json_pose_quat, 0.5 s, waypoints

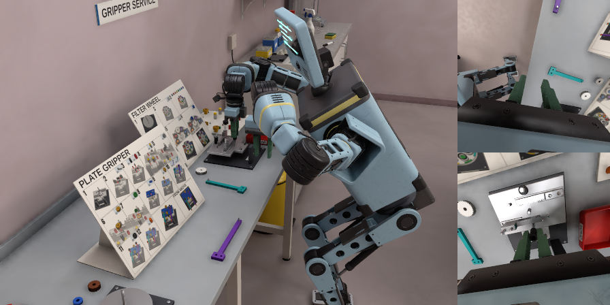R 472 -43 100, 0 0 -100, -24 -97 0, 15. L 350 270 172, -1 1 -100, 97 -24 -1, 32. Base. Camera 321 1596 828, 10 -89 -44, -99 -10 -1
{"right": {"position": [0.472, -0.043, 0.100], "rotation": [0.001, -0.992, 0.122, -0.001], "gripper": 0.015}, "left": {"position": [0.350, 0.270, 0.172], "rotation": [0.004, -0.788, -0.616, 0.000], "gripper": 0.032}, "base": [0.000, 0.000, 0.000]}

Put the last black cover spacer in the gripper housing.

{"right": {"position": [0.472, -0.042, 0.087], "gripper": 0.000}}
